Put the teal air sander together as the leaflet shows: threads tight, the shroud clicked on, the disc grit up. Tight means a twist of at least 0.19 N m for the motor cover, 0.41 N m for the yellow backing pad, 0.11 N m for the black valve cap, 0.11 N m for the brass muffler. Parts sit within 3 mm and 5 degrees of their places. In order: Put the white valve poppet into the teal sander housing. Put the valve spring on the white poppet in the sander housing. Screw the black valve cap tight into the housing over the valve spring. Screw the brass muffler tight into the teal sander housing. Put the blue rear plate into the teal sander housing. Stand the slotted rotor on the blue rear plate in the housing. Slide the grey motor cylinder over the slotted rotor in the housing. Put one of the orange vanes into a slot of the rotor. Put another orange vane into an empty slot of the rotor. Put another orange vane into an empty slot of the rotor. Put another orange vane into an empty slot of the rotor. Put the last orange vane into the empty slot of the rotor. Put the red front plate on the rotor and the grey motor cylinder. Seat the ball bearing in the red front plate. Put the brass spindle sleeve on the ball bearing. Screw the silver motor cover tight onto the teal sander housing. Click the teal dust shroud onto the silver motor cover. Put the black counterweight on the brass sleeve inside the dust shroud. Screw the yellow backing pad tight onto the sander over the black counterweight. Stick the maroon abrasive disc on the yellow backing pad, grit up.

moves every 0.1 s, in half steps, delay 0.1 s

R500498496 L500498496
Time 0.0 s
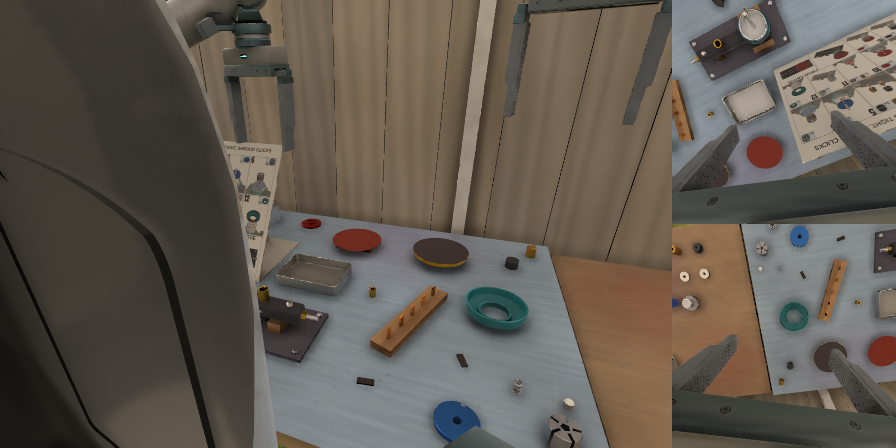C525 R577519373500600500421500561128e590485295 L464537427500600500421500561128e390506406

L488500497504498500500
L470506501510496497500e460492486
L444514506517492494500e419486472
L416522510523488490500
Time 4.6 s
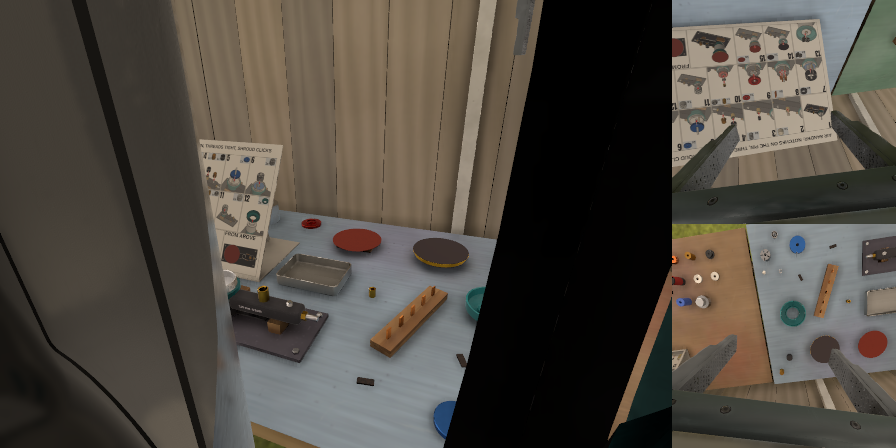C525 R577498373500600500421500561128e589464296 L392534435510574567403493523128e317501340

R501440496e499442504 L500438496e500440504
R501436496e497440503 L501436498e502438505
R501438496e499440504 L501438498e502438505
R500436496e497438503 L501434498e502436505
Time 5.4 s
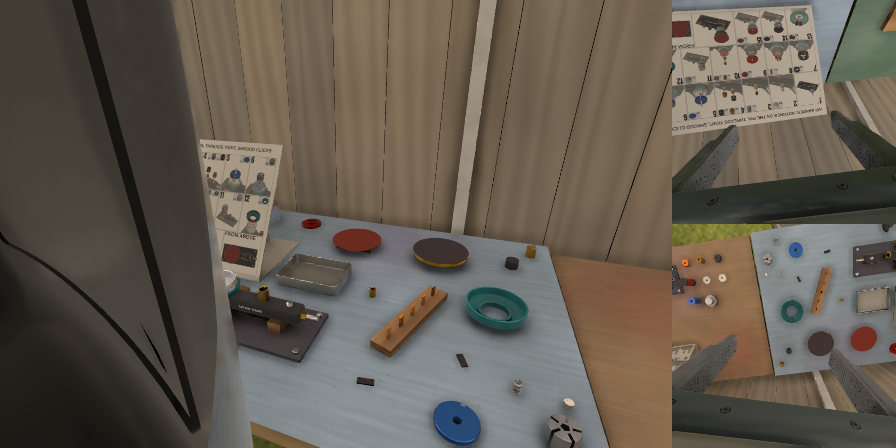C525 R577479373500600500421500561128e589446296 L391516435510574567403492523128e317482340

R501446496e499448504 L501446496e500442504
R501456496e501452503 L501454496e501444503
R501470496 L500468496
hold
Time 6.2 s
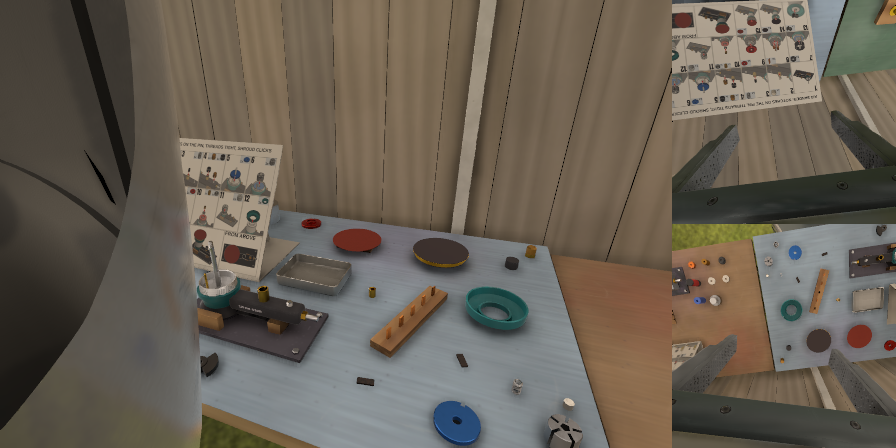C525 R577469373500600500421500561128e590435296 L391506435510574567403492523128e317471340

hold
hold
B502501502
B510505510
B522512522
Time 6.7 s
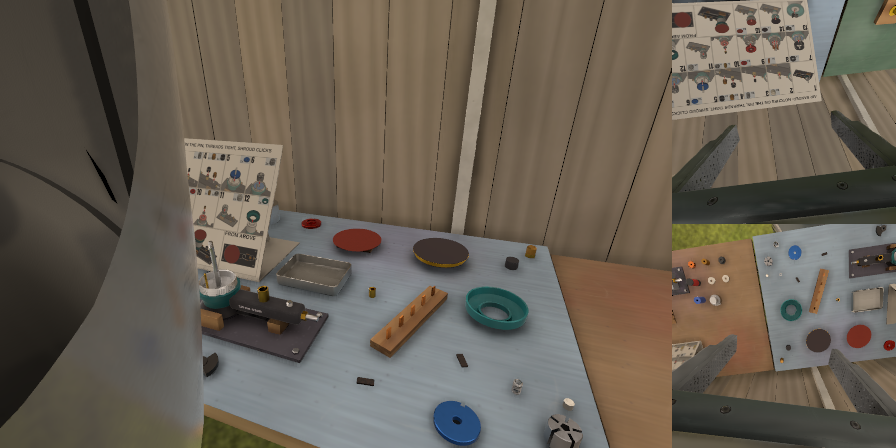C525 R577469374500600500421500561128e590435296 L391506435510574567403492523128e317471340

B535518533
B544523541
B549527547
B550528549
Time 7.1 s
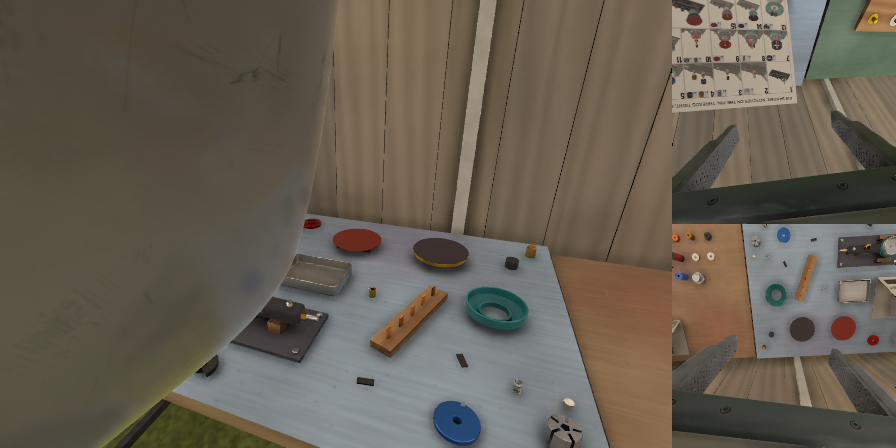C525 R567469402500600500415500553128e588435321 L376506445503574568401492513128e313471342

B548527548
B543524543
B534519535
B523512523
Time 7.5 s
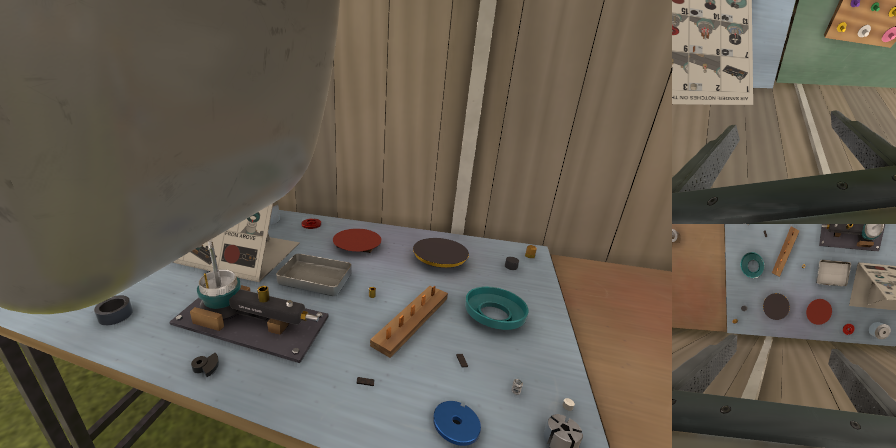C525 R549469438500600499409500541128e580435361 L354506455495574567400493500128e305471344

B511505511
hold
hold
hold
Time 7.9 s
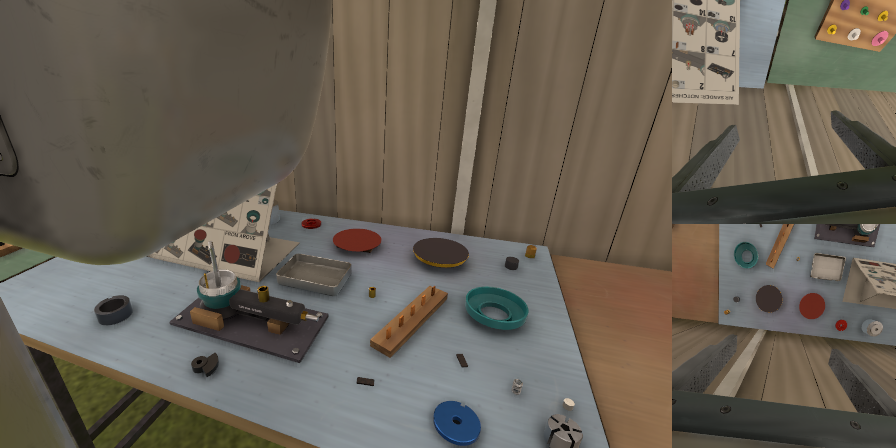C525 R545469444500600499408500538128e578435372 L349506456493574567400493497128e302471344

hold
hold
hold
hold
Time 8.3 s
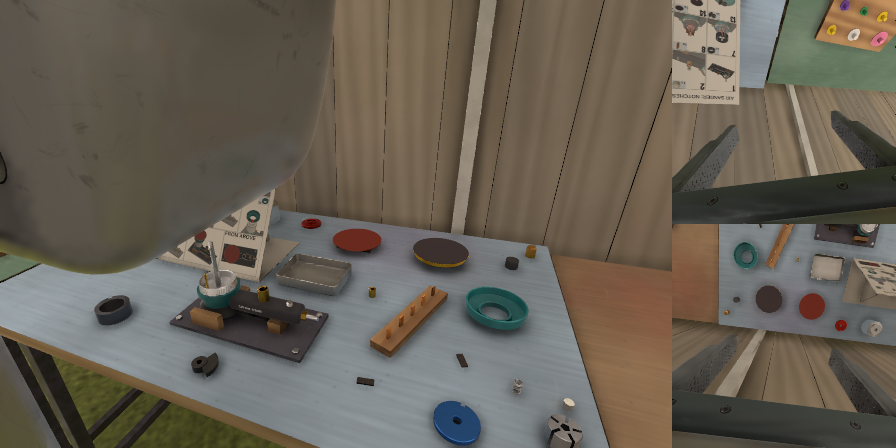C525 R544469445500600499408500538128e577435373 L349506456493574567400493497128e302471345

hold
hold
hold
hold
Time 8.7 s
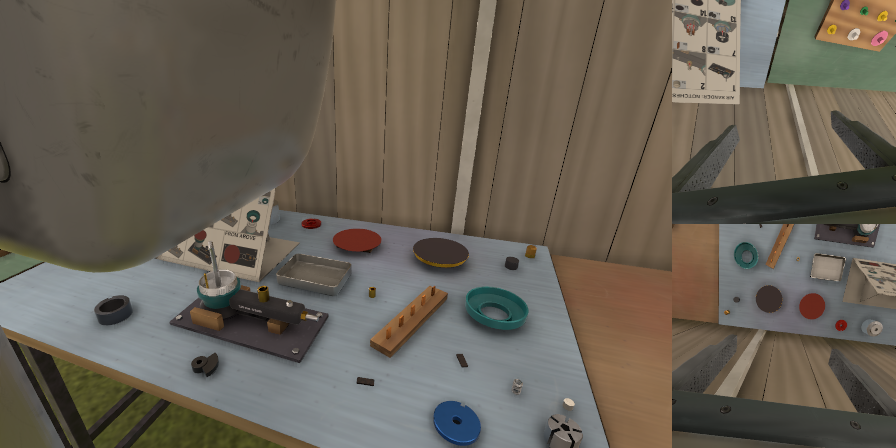C525 R545469444500600500408500538128e577435373 L349506456493574567400492497128e302471345

hold
R506512485e515500489 L509508488493496495500
R511528466500500500494e536498474 L519520475487494490500
R520550444e560492451 L533536459478488485500
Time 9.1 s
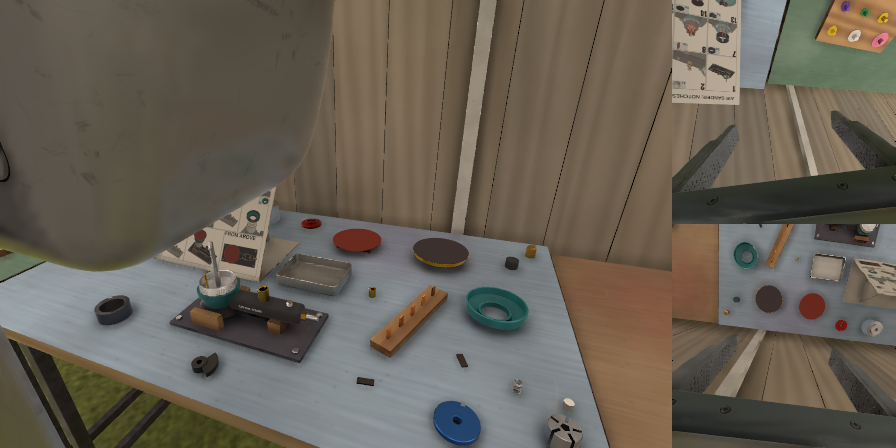C525 R545470444500600500408500538128e577435372 L350507456493575566400494497128e302471345

R524566428500498500495e573488434 L544548449471484480500
R526578418 L551558443467482476500
R526584413499498502496e578518434 L552562439464480473500
R524586413 L553564437462480472500
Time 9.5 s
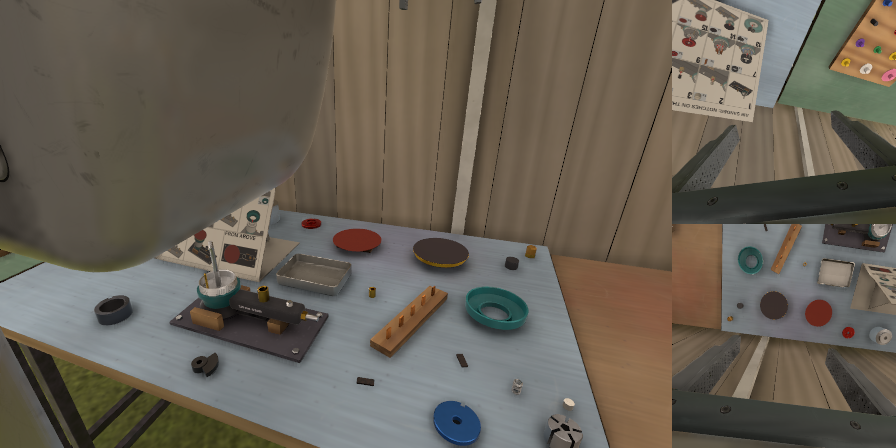C525 R548480434501600500407501538114e588434364 L356514449497584554401503489128e303471348

R527586412499498502497 L553562437462480472500
R527586412 L553560437461480474500
R530586413499496502496 L554560435461482474500
R530586415 L556560436461482474500
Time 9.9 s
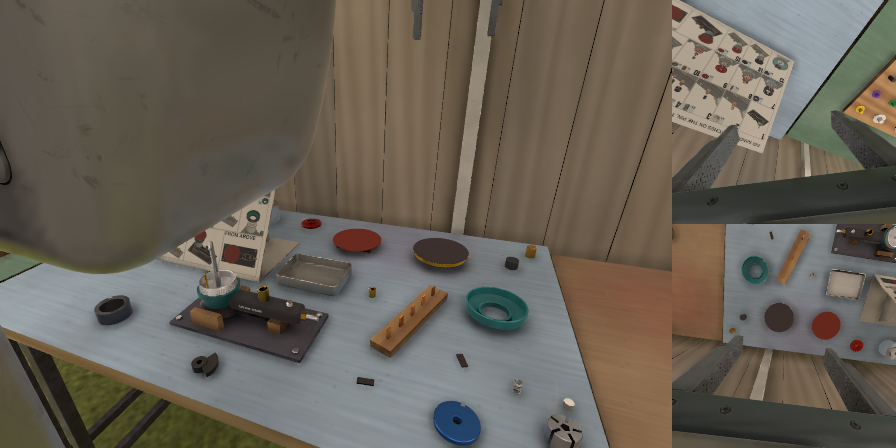C525 R552493421501600500407500537107e600439354 L363524440505593537404514477128e303470351

R530584415499498502497 L557558439462480472500
R528586414497498501500e553544437 L557558439462480472500
R528584412498498499496 L557558439462480472500e506504522
R526586413 L559556437462480472500
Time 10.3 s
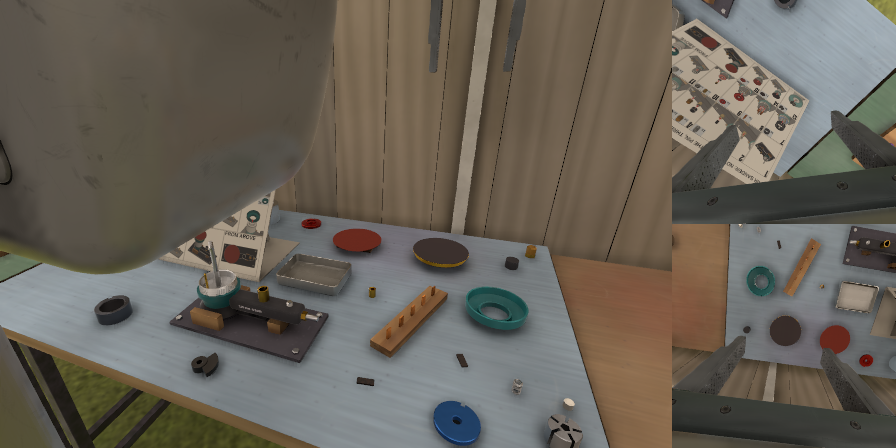C525 R556506409500600500407500536100e609447344 L372533431516597518409521463128e304469355

R526586413500498500496 L557556437462480472500
R526586413499498502500 L557554437462480472500
R528584412499498502497 L557554437462480472500
R527586412 L557552439462480472500
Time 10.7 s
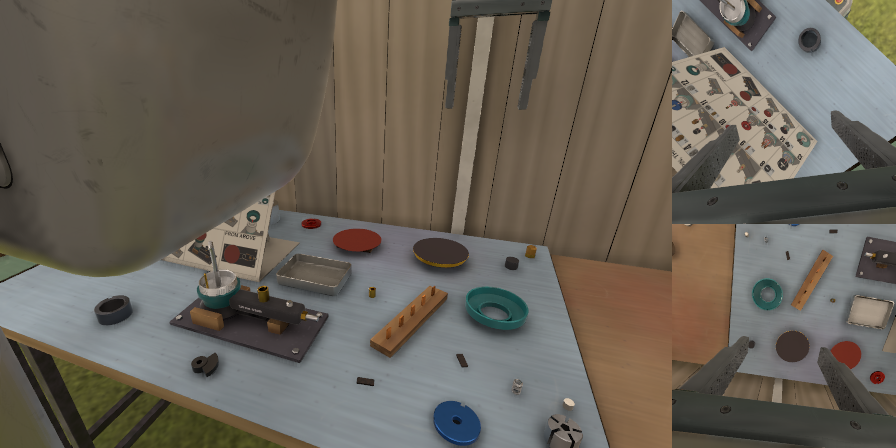C525 R560520396500600500406500535094e616454334 L380542422529596501417525450128e304469357

R527586412500498500496e535544423 L556550440462480472500
R528586414500498500500 L556550440462482472500e507504524
R528586414500498500497 L556550440462482472500
R528586414 L556552440462480472500
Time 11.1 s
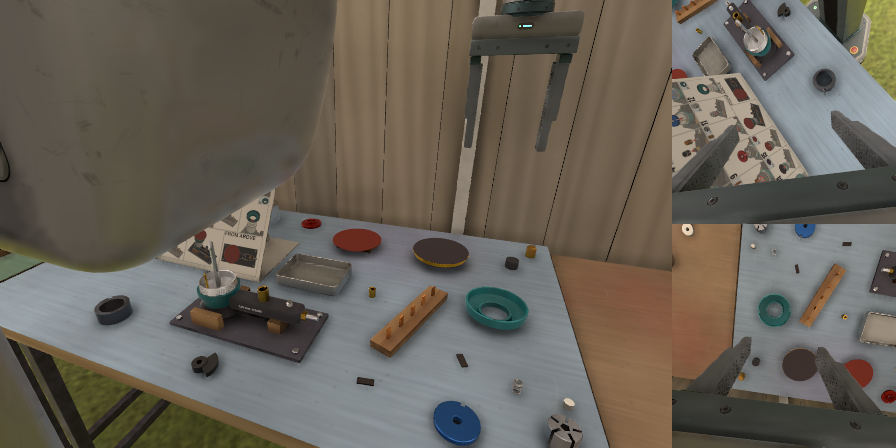C525 R564533384500600500406500534087e621462322 L389551413543589486427525436128e305469360

R526584413500498500496 L556550440464480473500
R526584413e517536419 L555550442463480474500e506504524
R526586413500496500496 L555548442463480474500
R526586413 L556548445463480474500
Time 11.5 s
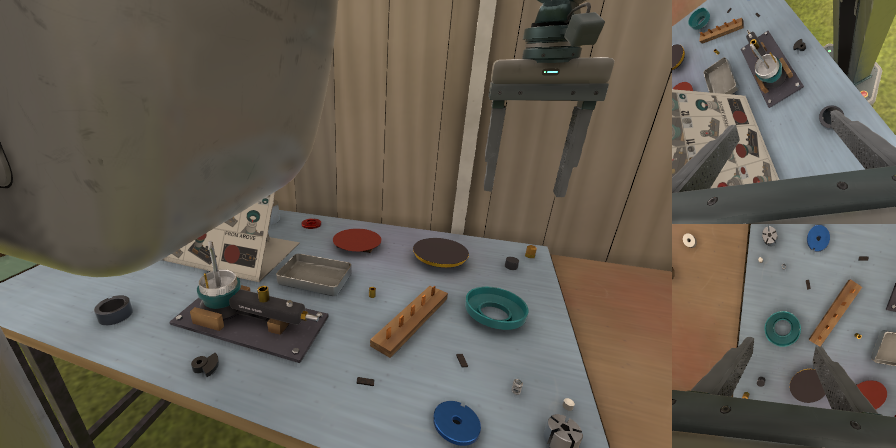C525 R568546371500600500406500533078e625469309 L398559404557578474438521425128e306470364

R526588413499496502497 L556548445462480472500
R528586414 L556548445462480472500
R527586416500498500496 L556548445462480472500
R528586414 L556548447463480474500
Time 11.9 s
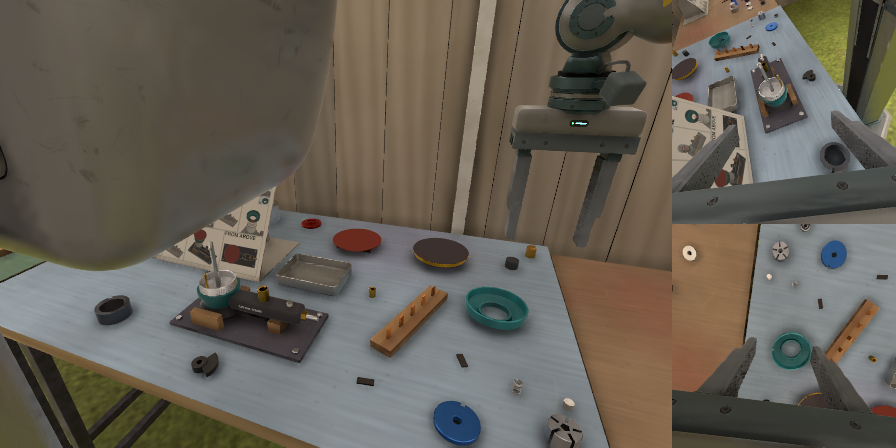C525 R573560358499600500405500531071e627474296 L406566396571562466448513415128e309472372

R526584418 L552548452465480475500e535532574
R522568433e498514439 L542538461471484480500
R516548448500498500500 L529528471478488485500e525530540
R512532464 L521518478485490490500e515528521
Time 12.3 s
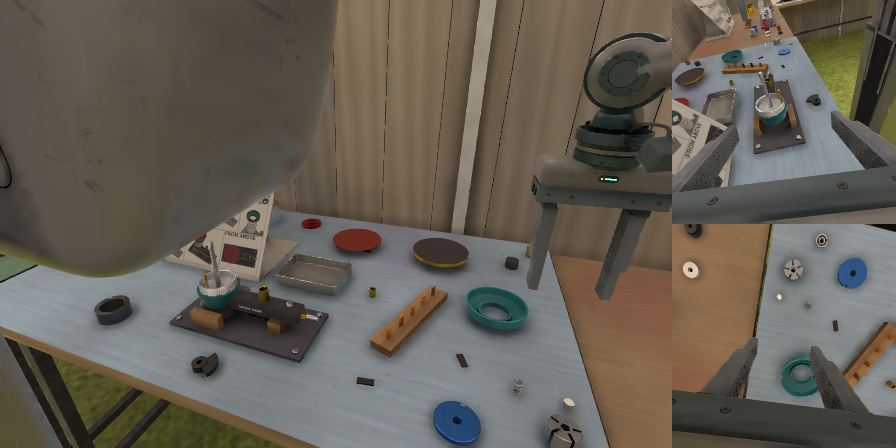C525 R576572347500600500405500531072e626479284 L414573389581546464458503409128e314476383

R507520477500498500503 L512512485e507524505
L506506490495496496500
R501504492500500500495
R500500496
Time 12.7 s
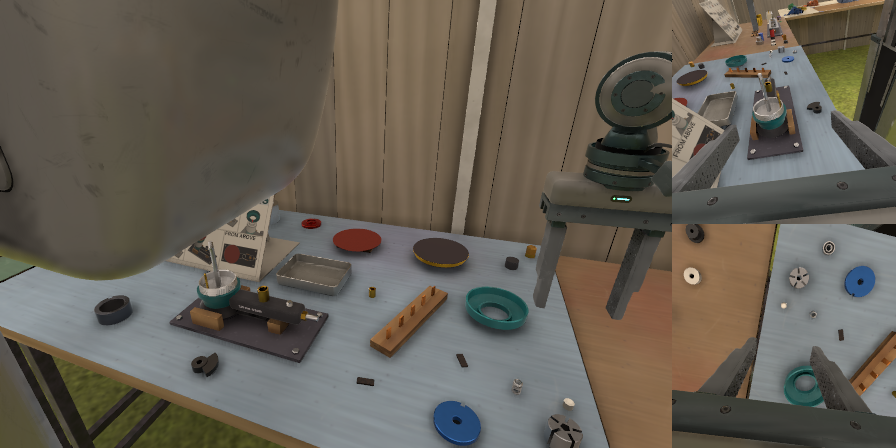C525 R578575343500600500405500530075e626479280 L416575387584541464461499408128e315480385

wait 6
L501500498
R499498497
hold
hold
R499510491500496500495
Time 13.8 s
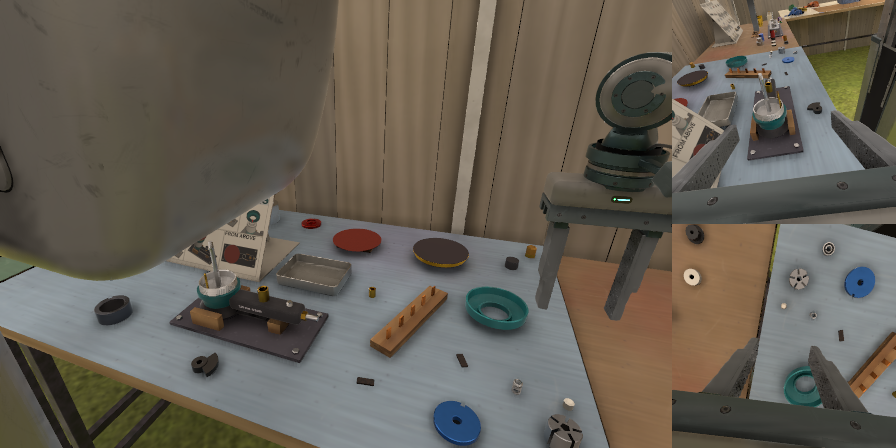C525 R577575343500600500405500530070e626479280 L416575387584541464461499408128e315480385

R498526482500492500485
R496546473500486500500
R494560465500482500490
R494570461500478500500
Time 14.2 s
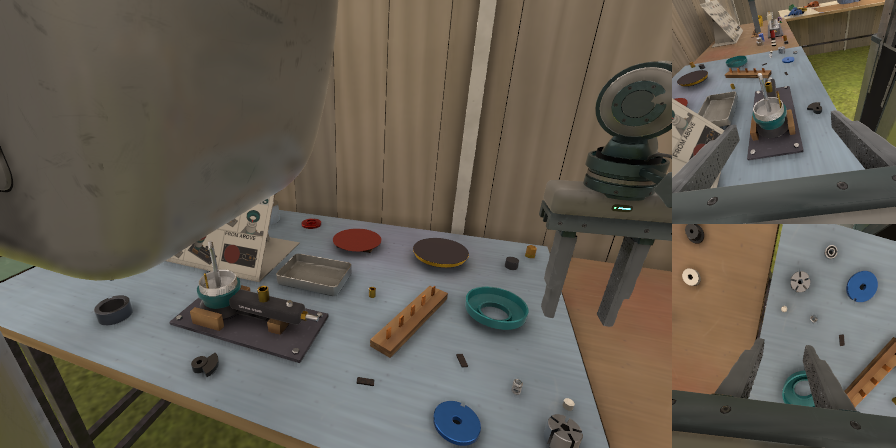C525 R577578341500600500404500527055e626480279 L416575387584541464461499408128e315480385

R493574458500476500490
R493574458500474500500
R492572460500476500495
R492562465500480500500
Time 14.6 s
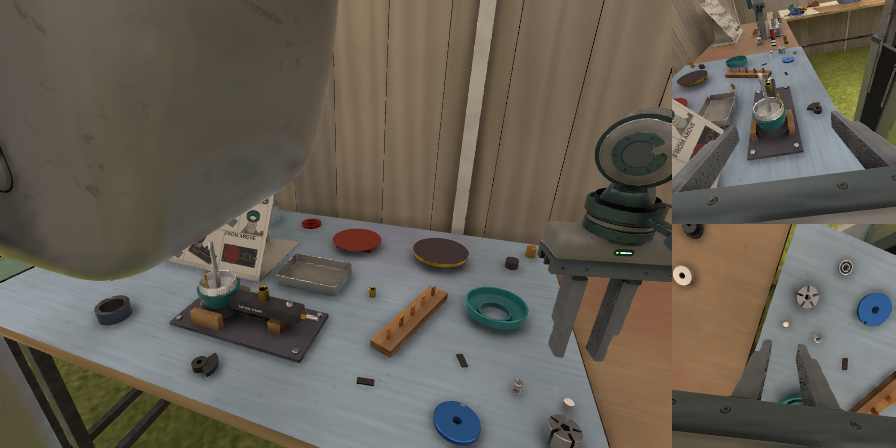C525 R576589336500600499401500515035e626484278 L416575387584541464461499408128e315480385

R495548470500484500500
R497530480
hold
hold
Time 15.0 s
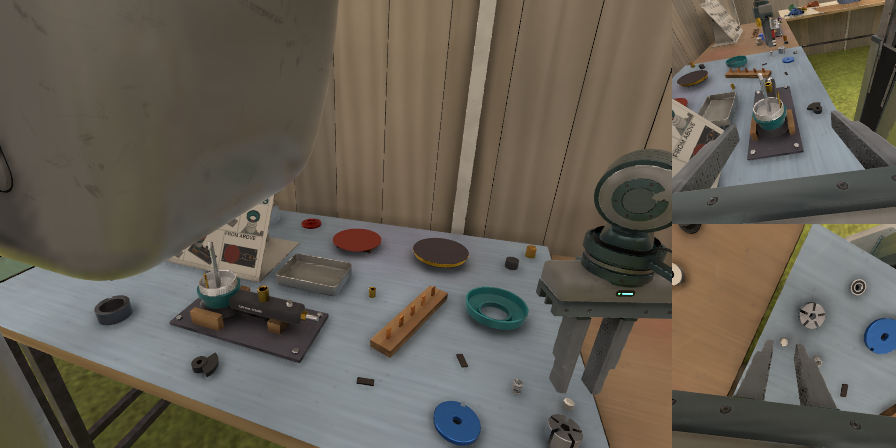C525 R575598331500600499400500506030e625487278 L416575387584541464461499408128e315480385

hold
hold
R501506498502500501503
R501516498503500499494
R501526498
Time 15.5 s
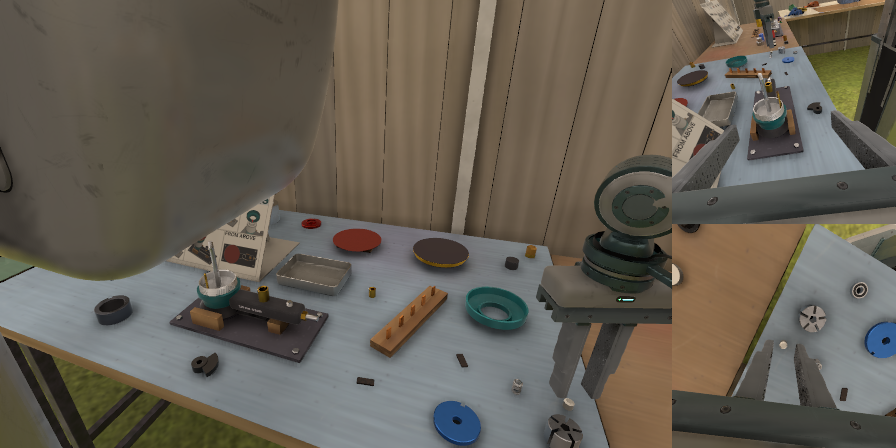C525 R575599331500600499400500505031e625487278 L416575387584541464461499408128e315480385

R501534498503498499495
R501532498
R501528498e500508515
R501516498500500500500
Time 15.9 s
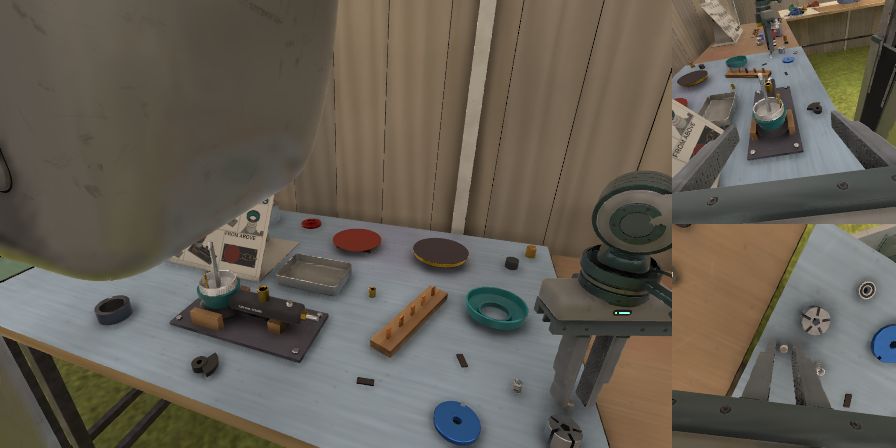C525 R575603331500600500400500504022e625489279 L416575387584541464461499408128e315480385

hold
R499502497
hold
hold
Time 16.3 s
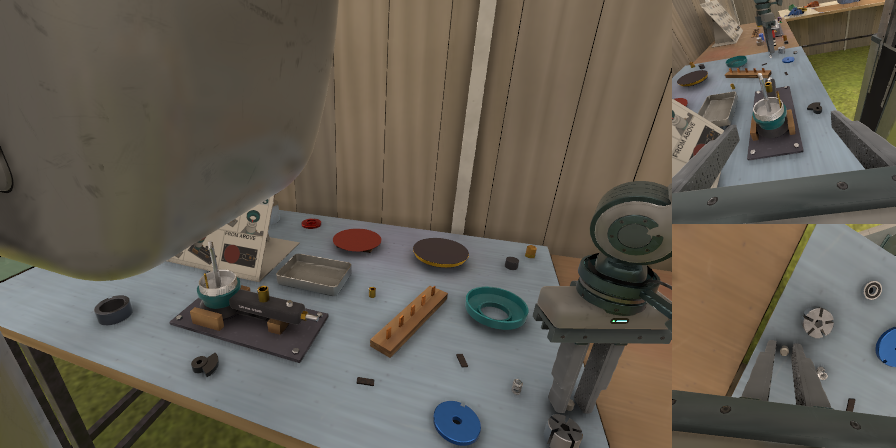C525 R576606331500600500400500504022e625490281 L416575387584541464461499408128e315480385

hold
R501500498500500500496
hold
R501498498500500500496
hold
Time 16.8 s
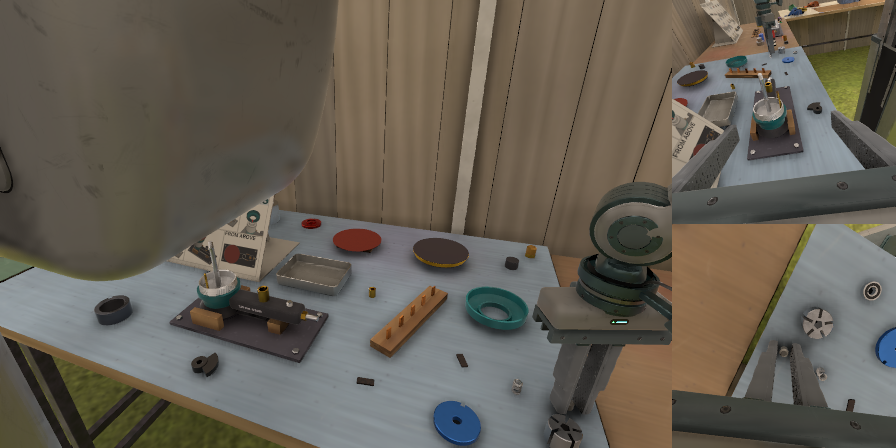C525 R576606331500600500400500504018e625490281 L416575387584541464461499408128e315480385

R499498497500500500496
hold
R501500498500500500497
hold
hold
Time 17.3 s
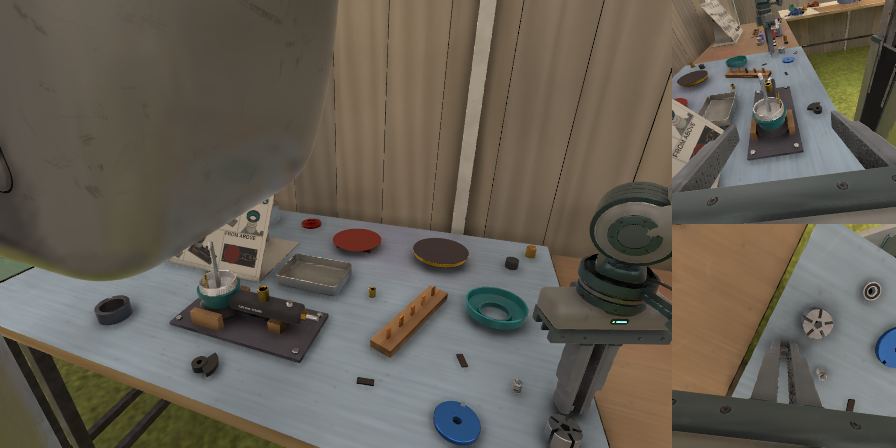C525 R576606331500600500400500504011e625490281 L416575387584541464461499408128e315480385

hold
R499478502502498501500
R496454505500496500500
R485430516500492500500
R470422527500486500500
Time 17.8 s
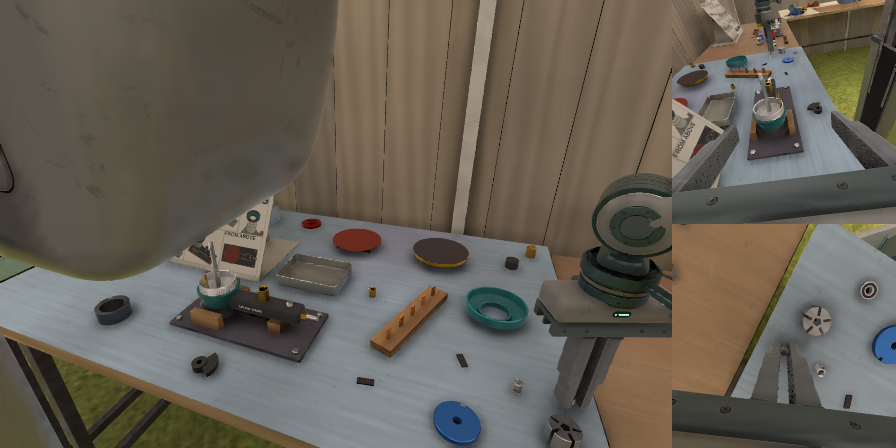C525 R575602331500600500400500503011e625489280 L416575387584541464461499408128e315480385

R444432544500480500500
R420448561500474500500 L498500499
R403462571500470500500e494526635
R396470577500468500500
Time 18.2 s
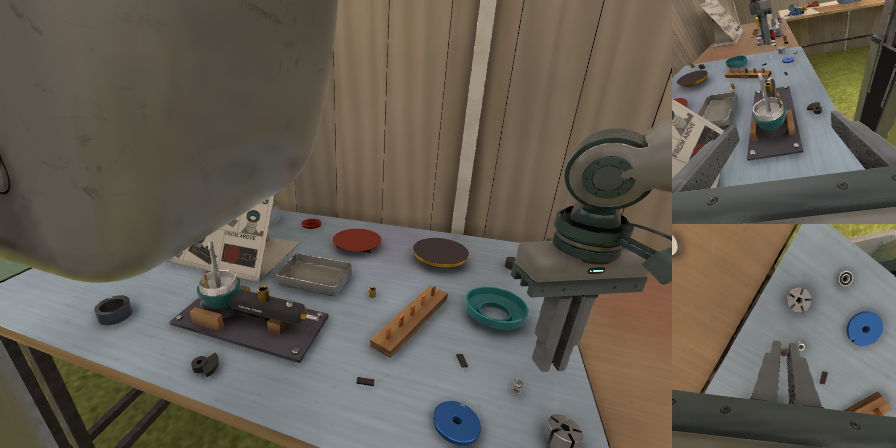C525 R567592338500600500400500493011e625487285 L416575387584541464461499408128e315480385

R394472576500468500500
R394472576500468500500
R395472575500468500500
R393474574500468500500
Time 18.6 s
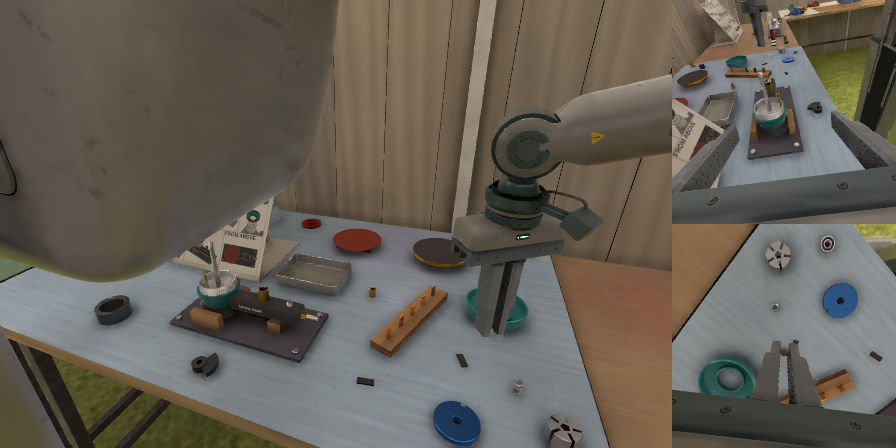C525 R551588350500600500403500476011e623492309 L416575387584541464461499408128e315480385

R391474569499466502500e438512656
R387476563499466502500
R381478552502466501500
R375482539502464501500
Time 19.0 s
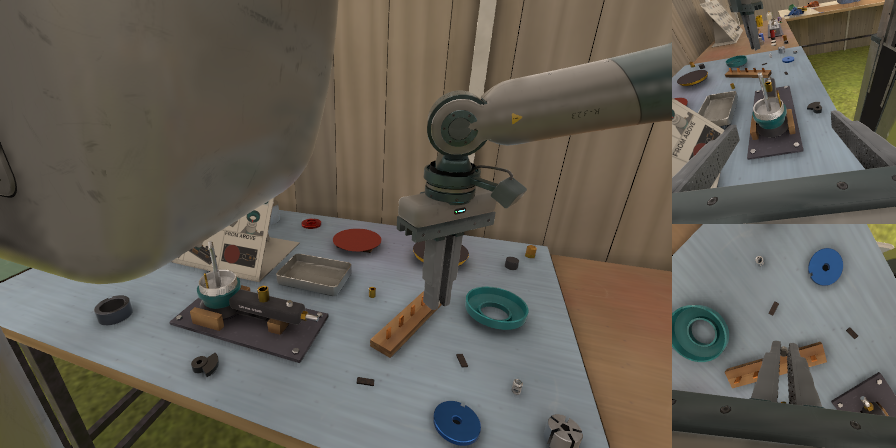C525 R535584361500600500409500460011e614495333 L416576387584541464461499408128e315480385

R372484531502464501500
R370486524500462500500
R369486521500462500500
R367486520500462500500
